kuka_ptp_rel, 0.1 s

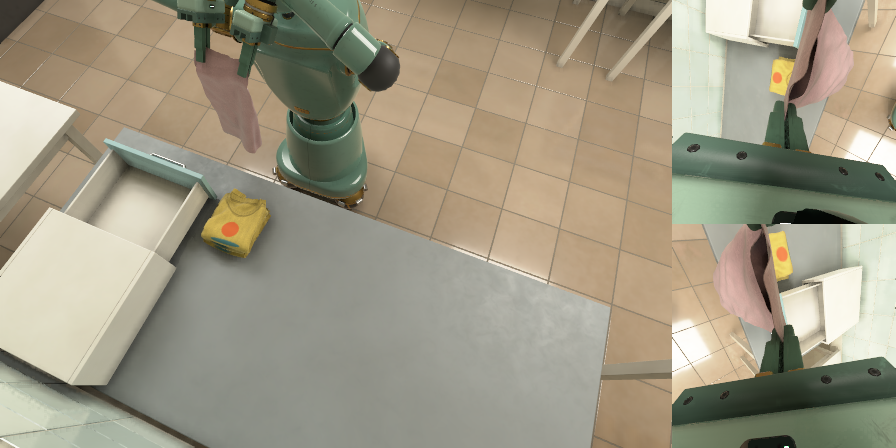R joints 159 27 -76 107 -118 128 127, 435 -79 399, 62 6 -79, 79 2 62, 2. L joints 148 20 -64 104 150 -135 47, 439 34 401, 61 -16 -78, -79 -1 -61, 2. Torso joints 156. Base. Camera 962 492 1060, -35 -17 -92, -38 92 -2

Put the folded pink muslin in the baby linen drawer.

R: PTP_REL {A1 -0.03, A2 0.23, A3 0.04, A4 0.15, A5 0.03, A6 -0.01, A7 -0.03}
R: GRIP(0.0)
L: PTP_REL {A1 0.06, A2 -0.22, A3 -0.07, A4 -0.16, A5 -0.03, A6 -0.01, A7 0.03}
L: GRIP(0.0)
SET_base({forward 10.1, left -23.1, turn_left 0.01})
